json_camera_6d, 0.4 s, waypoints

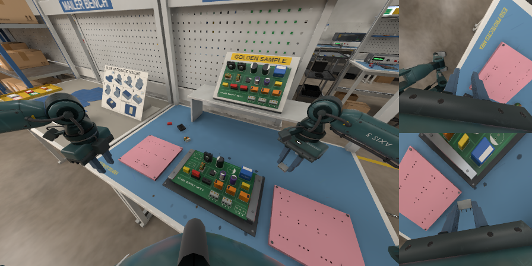R 299 108 461, -10 81 57, -46 -55 70, 29. L -310 106 439, 0 78 63, 21 -61 76, 27. Base. Camera 479, 0 -78 -63
{"right": {"position": [0.299, 0.108, 0.461], "rotation": [-0.880, 0.198, -0.431, -0.464, -0.549, 0.695], "gripper": 0.029}, "left": {"position": [-0.310, 0.106, 0.439], "rotation": [-0.977, -0.137, 0.164, 0.214, -0.615, 0.759], "gripper": 0.027}, "base": [0.000, 0.000, 0.000]}

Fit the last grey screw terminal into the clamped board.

{"right": {"position": [0.290, 0.093, 0.452], "rotation": [-0.887, 0.289, -0.362, -0.463, -0.551, 0.694], "gripper": 0.000}, "left": {"position": [-0.310, 0.106, 0.439], "rotation": [-0.977, -0.136, 0.164, 0.214, -0.615, 0.759], "gripper": 0.027}, "base": [0.000, 0.000, 0.000]}
